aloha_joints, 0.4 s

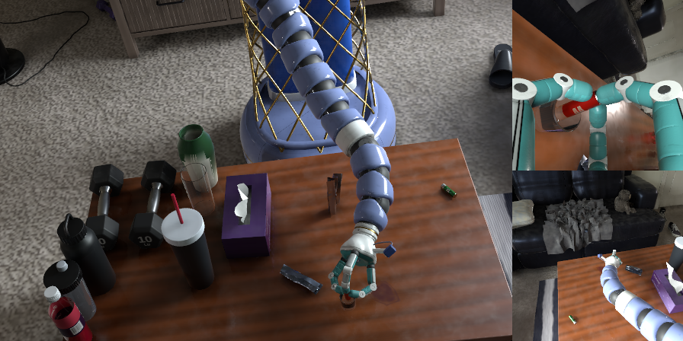R joints -57 16 16 6 -61 -17 155, 990 11 72, 88 -42 -24, -26 -83 48, 8, tips 0 -14 131, 7 4 131, -12 7 131. Torso joints 184. Camera 1875 -18 1404, -70 -9 -71, 2 99 -15
[-0.988, 0.285, 0.284, 0.100, -1.063, -0.291, 2.701, 0.06, 0.000, -0.014, 0.131, 0.007, 0.004, 0.131, -0.012, 0.007, 0.131, 0.184]

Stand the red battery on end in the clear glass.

[-0.951, 0.289, 0.260, 0.093, -1.120, -0.289, 2.742, 0.00, 0.000, -0.008, 0.127, 0.002, 0.002, 0.128, -0.004, 0.000, 0.125, 0.185]
